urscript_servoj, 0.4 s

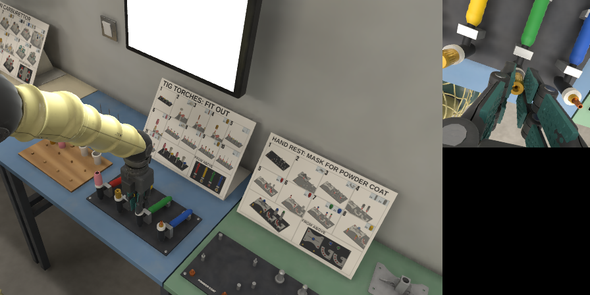R joints 166 29 -9 123 -38 -44 8, 564 -428 121, 0 1 -100, 7 -100 -1, 14. Torso joints 553. Base. Camera 22 -1010 1026, 66 39 -64, 57 -81 10
servoj([2.8971, 0.5115, -0.1601, 2.1389, -0.6591, -0.7645, 0.1342])
rq_move(224)
set_torso([0.553])
set_base([0.000, 0.000, 0.0000])

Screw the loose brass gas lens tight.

servoj([2.8698, 0.3791, -0.2339, 2.1397, -0.4511, -0.6880, 0.4863])
rq_move(255)
set_base([0.000, 0.000, 0.0001])
